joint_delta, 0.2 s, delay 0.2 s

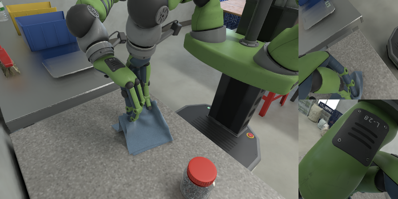R joints 18 76 64 71 -39 52 -60, 700 69 894, 0 26 -97, -3 97 26, 0, tips 15 31 146, 27 42 143, 8 46 145. L joints -45 56 -45 86 -144 -56 84, 636 62 895, -1 42 -91, -2 91 42, 0, tips 8 -32 146, 22 -39 142, 2 -46 146. Torso joints 433. Camera 898 365 1238, -51 -58 -64, -77 63 4

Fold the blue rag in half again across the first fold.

R512538576496547473466500t502535494i491486492m497486493 L438523384484487427503500t509466495i495514492m503516492
